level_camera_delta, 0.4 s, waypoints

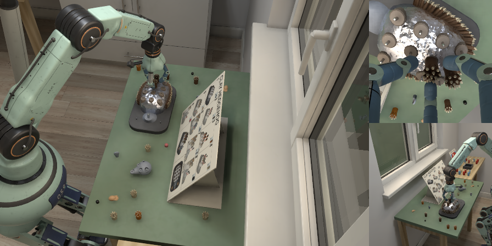R -99 1087 1092, 0 100 1, 21 -1 98, 36, tips 0 -26 147, 23 13 146, -22 13 146. Base. Camera 1210, 2 78 63, 100 -2 0

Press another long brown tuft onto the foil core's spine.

R503452514499501500503t500499500i501501501m499501501
